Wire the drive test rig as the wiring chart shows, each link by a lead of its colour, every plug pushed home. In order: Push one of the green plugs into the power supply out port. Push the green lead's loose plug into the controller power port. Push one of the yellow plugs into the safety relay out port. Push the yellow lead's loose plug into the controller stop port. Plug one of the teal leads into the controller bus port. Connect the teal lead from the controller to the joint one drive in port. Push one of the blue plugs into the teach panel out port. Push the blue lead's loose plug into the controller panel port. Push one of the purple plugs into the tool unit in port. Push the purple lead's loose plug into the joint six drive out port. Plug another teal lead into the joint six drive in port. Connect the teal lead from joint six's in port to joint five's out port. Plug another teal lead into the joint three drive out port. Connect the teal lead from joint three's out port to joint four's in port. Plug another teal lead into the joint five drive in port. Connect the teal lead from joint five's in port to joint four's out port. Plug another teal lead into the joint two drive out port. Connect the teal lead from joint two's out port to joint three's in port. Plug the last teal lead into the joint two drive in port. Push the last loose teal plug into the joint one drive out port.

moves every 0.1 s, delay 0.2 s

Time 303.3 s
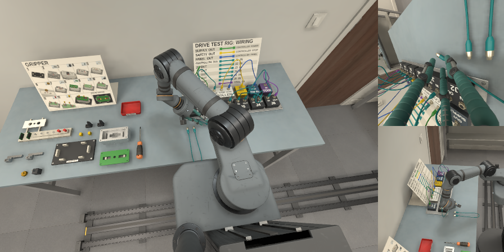C562 R520714373566575495440549436031e484602362 E492562

R514508504487502501500
R512507499487502501500
R509506496491501501500
R508507496
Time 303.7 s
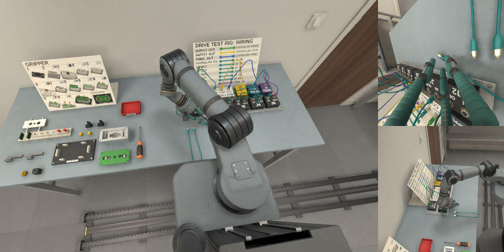C562 R524716374566574484439540432031e489606367 E492562

R507507498
R504507499
R501505500
hold
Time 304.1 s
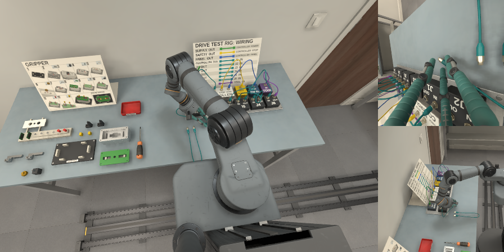C562 R528719373565573478438534430031e493611369 E492562

hold
hold
R501502500
R502504500500500500469
